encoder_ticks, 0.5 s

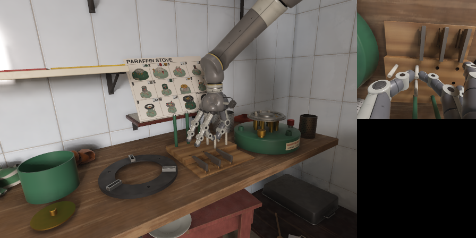R joints -6 50 25 83 -41 61 -88, 648 249 82, 0 0 -100, -35 94 0, 5, tips 0 -15 175, 30 106 171, 0 13 177, -30 105 171. Torso joints 805. Base. Camera -77 487 355, 96 -12 -25, -14 -99 -6
1976,2619,2337,2992,1583,2740,1046,5,0,-15,175,30,106,171,0,13,177,-30,105,171,805,0,0,2048

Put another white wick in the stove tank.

1977,2611,2338,2992,1584,2750,1041,0,0,-7,172,30,99,174,0,0,172,-30,98,175,805,0,0,2048
